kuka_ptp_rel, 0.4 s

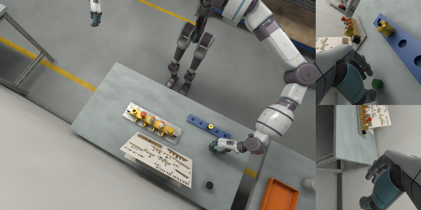R joints -21 51 54 123 84 -77 -63, 417 -595 267, 40 -29 -87, 58 82 -1, 48, tips 22 24 153, 30 92 155, 6 92 154. L joints 57 73 -67 77 129 -49 -112, 651 573 50, 41 5 -91, -15 99 -2, 36, tips 21 -30 153, 33 -86 155, 9 -86 154. Torso joints 561. Camera 925 260 1219, -26 -15 -95, -56 83 2

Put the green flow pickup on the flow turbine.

R: PTP_REL {A1 0.02, A2 -0.05, A3 0.19, A4 0.09, A5 0.08, A6 -0.06, A7 0.00}
L: PTP_REL {A1 4.14, A2 -4.95, A3 -3.04, A4 -8.61, A5 -0.54, A6 -10.09, A7 3.60}
L: GRIP(36.5)
